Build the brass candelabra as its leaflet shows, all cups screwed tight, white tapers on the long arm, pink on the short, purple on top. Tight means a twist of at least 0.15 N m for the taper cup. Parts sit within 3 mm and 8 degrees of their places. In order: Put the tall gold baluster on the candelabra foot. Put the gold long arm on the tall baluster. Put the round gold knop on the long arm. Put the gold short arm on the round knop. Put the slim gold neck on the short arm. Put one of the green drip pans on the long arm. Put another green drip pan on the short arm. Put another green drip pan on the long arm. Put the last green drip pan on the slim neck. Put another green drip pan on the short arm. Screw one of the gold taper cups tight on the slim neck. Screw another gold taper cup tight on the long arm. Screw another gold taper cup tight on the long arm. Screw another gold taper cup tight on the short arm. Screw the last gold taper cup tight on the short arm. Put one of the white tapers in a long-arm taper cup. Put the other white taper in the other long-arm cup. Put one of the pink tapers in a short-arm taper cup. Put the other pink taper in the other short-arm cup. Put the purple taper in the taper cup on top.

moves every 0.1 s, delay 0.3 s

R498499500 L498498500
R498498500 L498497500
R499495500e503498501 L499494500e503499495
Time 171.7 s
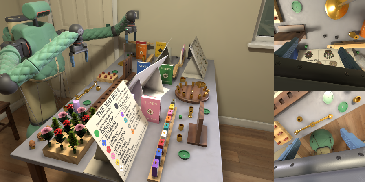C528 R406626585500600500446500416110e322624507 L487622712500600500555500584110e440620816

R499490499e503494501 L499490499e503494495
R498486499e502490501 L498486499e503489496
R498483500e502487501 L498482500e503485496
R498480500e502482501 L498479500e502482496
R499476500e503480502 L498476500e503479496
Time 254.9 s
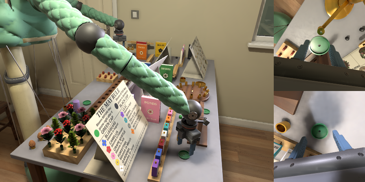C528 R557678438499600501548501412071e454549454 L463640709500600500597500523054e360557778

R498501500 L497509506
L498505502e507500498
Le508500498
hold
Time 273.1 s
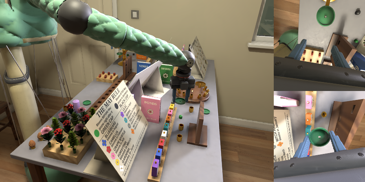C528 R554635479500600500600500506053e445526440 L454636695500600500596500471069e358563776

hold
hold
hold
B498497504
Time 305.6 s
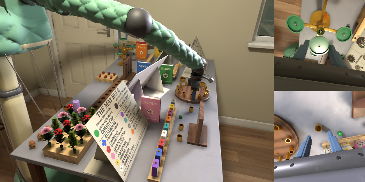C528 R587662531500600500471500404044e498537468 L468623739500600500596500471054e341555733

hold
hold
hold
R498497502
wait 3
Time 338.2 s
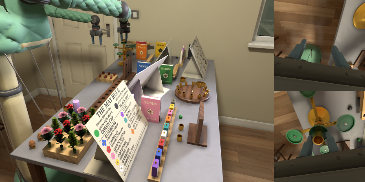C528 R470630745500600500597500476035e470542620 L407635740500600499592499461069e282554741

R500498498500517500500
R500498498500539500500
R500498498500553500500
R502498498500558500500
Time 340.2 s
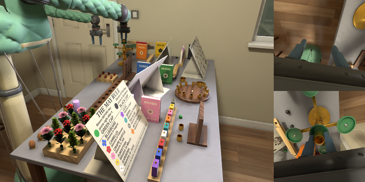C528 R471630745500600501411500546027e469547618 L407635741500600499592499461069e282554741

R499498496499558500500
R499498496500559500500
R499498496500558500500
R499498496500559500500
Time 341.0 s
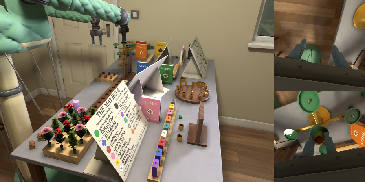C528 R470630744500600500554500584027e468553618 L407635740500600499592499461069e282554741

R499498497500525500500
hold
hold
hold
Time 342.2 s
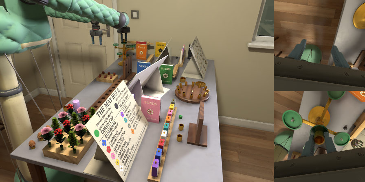C528 R470630744500600499594500535027e465558617 L407635740500600499592499461069e282554741

R500498499500441500500
R500498499500441500500
R500498498500443500500
R500498498500441500500
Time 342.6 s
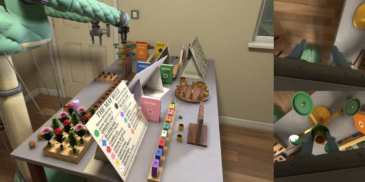C528 R470630744500600500547500588035e467555617 L407635740500600499592499461069e282554741

R500498498501442500500
R500497498501443500500
R500497498500443500500
R499497498500442500500
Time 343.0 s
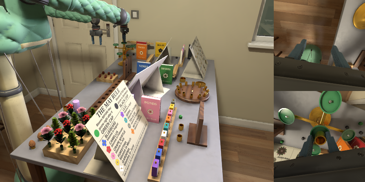C528 R470630744500600499465501594035e468552618 L407635741500600499592499461069e282554741

R499498498500442500500
R500499498500443500500
R500498499501441500500
R499497498501441500500
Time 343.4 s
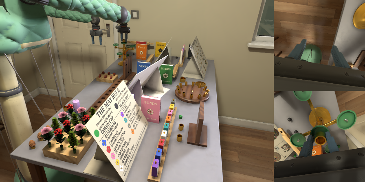C528 R471630744500600500407500536035e469549618 L407635740500600499592499461069e282554741

R500497498500442500500
R499497498500442500500
R499498498500442500500
R500498498500443500500
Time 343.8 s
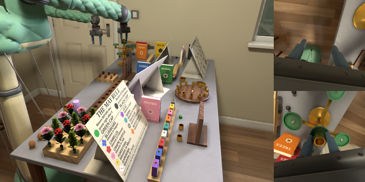C528 R471630745500600501416501446035e470546619 L407635741500600499592499461069e282554741

R500498498500442500500
R500498498500443500500
R500498498500443500500e485505512
R500498499500441500500
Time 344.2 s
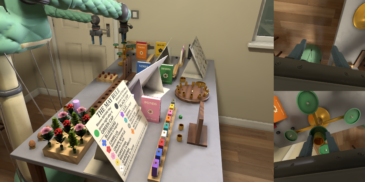C528 R470630745500600500473500404035e470545619 L407635740500600499592499461069e282554741

R500499498500441500500
R500497498501442500500
R500497498500443500500
R500498498500459500500
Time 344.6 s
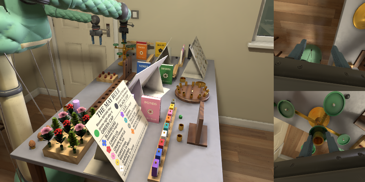C528 R470630745500600500562500422035e470544619 L407635740500600499592499461069e282554741

R499499498500481500500
hold
R499498498
R499498498500501500482
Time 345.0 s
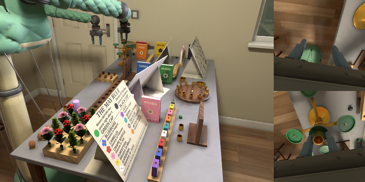C528 R470630745500600500597500477035e470543619 L407635740500600499592499461069e282554741

R499498498500517500500
R500498498500539500500
R502498498500554500500
R502499498500559500500
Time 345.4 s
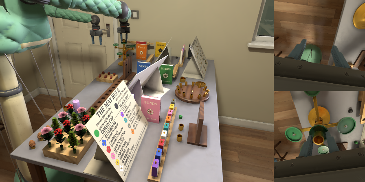C528 R469630745500600500596500471026e470543620 L407635740500600499592499461069e282554741

R502499498500559500500
R502499497500560500500
R503499497500559500500
R503499497500559500500
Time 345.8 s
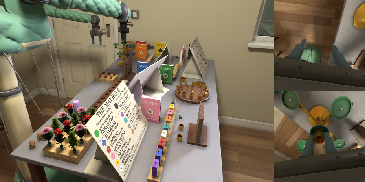C528 R469630745499600500555500417026e470544620 L407635741501600499592499461069e282554741

R503499496500558500500
R503499496500559500500
R502499496500559500500e485511510
R502499496499560500500e483512510
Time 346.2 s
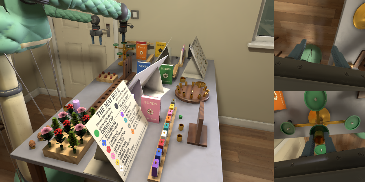C528 R470630746500600501465500406026e469545619 L407635741500600499592499461069e282554741

R502499495499559500500
R502499495499559500500
R502499495499559500500
R501499495499559500500
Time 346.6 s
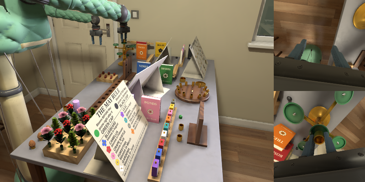C528 R470630746500600501407500463026e469548619 L407635741500600499592499461069e282554741

R501499495499558500500
R500499495499558500500
R500499495499560501500
R500499496499559501500
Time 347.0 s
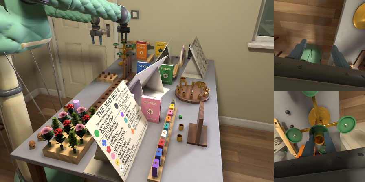C528 R471630745500600501410500544026e469550618 L407635741500600499592499461069e282554741

R499499496499558501500
R499499496499560500500
R499498496500559501500
R499498496500558501500
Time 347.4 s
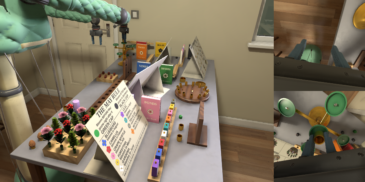C528 R470630745500600500473500596026e468552618 L407635740500600499592499461069e282554741

R499498496500559500500
R499498497500551500500e482510512
R499498497500535500500
R499498497500495500500
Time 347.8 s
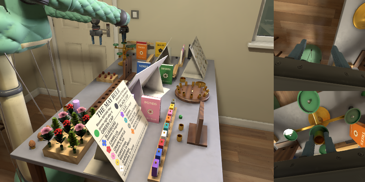C528 R470630744500600500554500584026e467555617 L407635740500600499592499461069e282554741

hold
hold
hold
hold
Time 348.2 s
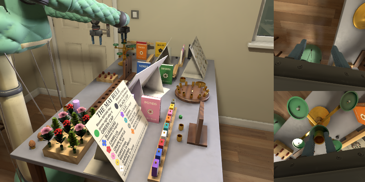C528 R470630744500600500564500576026e466556617 L407635740500600499592499461069e282554741

R499498497500500500500
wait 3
R499498497500500500515
R499496497500499500510
R500488497500497500500
R504478496500495500500
R514474491500487500500
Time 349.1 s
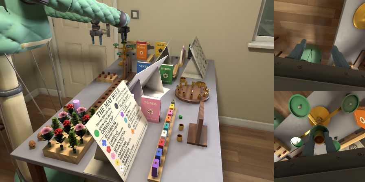C528 R470630744500600500564500577041e467556617 L407635740500600499592499461069e282554741

R524474485500477500500
R532481479500470500500
R535488477500467500500 L500498498
R534494479500472500500
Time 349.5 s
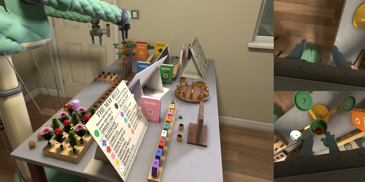C528 R475621741501600500549500587036e472551614 L407635740501600499592499461069e282554741

R530496482500477500500
R521497486500484500500
R515498490500490500500
R507498494500495500500
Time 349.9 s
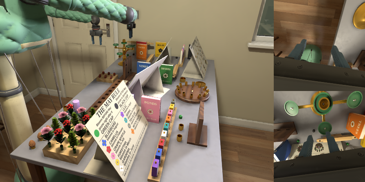C528 R489618733501600500509500600036e480548606 L407635740500600499592499461069e282554741

hold
hold
hold
B499501496
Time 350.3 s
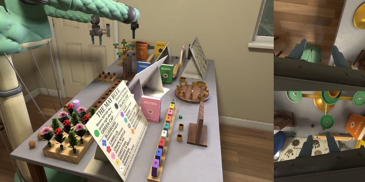C528 R493618731501600500499500600036e482547604 L407635741500600499592499461069e282554741

B496505484
B491510467
B487515451
R499497497 B485518440
B484520434
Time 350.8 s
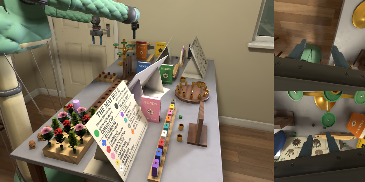C528 R497618726501600500503500600036e482547596 L411636738500600499591499458069e288554743

B483520433
B484518437
B487515448
B491511464
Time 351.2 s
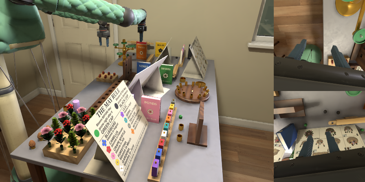C528 R512618699501600500518500598036e478547576 L428635724500600499583499445069e306554747

B495505481
hold
hold
hold
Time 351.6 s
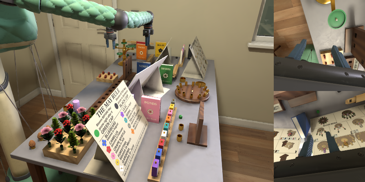C528 R522618670501600500532500595036e470548555 L444635708500600499574499433069e326554749

hold
hold
hold
hold
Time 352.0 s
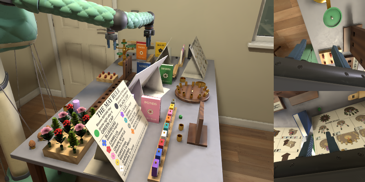C528 R523618668500600500533500594036e470548552 L445636706500600499573499432069e328554749

hold
hold
hold
R501497485500497500500 L496499488500501500500
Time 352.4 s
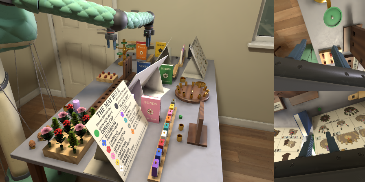C528 R523618668501600500533500594036e470547553 L445635706500600499573499432069e327554749

R504496471500492500500 L491500475501502500500
R509495454500487500500 L487502459501504501500
R510494444501482500500 L484503448501505500500
R513493436500478500500 L481505441500506500500
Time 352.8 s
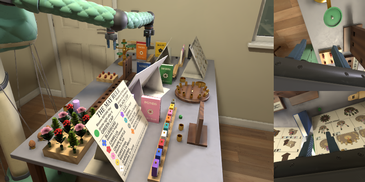C528 R524618665501600499531500595036e472547547 L444636704500600499573499431069e328555749

R513492434500475500500 L480505440500507500500
R512492436500474501500 L480505440500508500500
R513494435500472501500 L479505439500508500500
R513494434500470500500 L479505437499508501500e523517485
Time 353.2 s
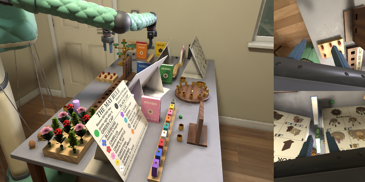C528 R528616645501600500508500600036e475546529 L438637686500600500568500427069e330558747

R514493432500469500500 L479503437499509501475
R514493433500468500500 L480502437500509500500
R515494432499467500508 L480503436500510500500
R515494433499466500500 L480504436500510500500
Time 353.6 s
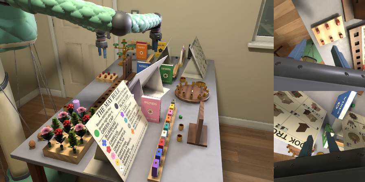C528 R533614618501600501468500595036e477543504 L430640660500600500560500420069e335565742

R515494434500466501500 L480505437500510500500
R514494434500465501500 L480504438500510500500
R513494432500464500500 L481504439500510500500
R513494433500464500500 L480503440500510500500
